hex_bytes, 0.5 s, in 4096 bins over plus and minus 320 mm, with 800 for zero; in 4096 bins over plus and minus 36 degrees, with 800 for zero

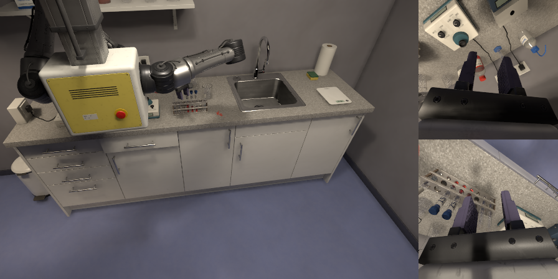R -153 744 1196, 11 99 -3, -65 4 -75, 40. L -485 633 1195, -25 90 36, -82 -39 42, 36. Base. Camera 1864, 0 68 74, 100 0 0

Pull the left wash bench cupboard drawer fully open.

815979A1786A85C42B93B98F6D99CF6CE6C7A899F4800800800
